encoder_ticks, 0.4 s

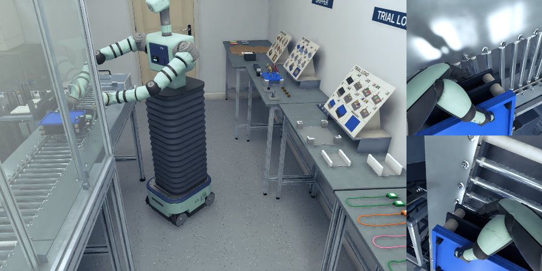R joints 73 38 -100 56 48 -13 -114, 709 -197 133, 94 33 -3, -3 -1 -100, 59, tips 13 6 104, 18 78 106, 4 78 105. L joints 59 6 -54 50 23 -53 -109, 670 -18 134, 98 -19 -3, 3 0 100, 60, tips 13 -7 105, 18 -80 105, 4 -80 105. Torso joints 373. Base. Camera 1287 1601 877, -62 -63 -47, -70 71 -3
2879,2481,910,2685,2591,1904,749,59,13,6,104,18,78,106,4,78,105,2717,2112,1428,2612,2310,1443,805,60,13,-7,105,18,-80,105,4,-80,105,373,0,0,2048

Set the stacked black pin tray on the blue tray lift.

2867,2483,933,2686,2569,1901,753,63,13,4,104,18,81,106,4,80,105,2715,2114,1428,2618,2304,1442,810,65,13,-4,105,18,-83,105,4,-82,105,373,0,0,2048
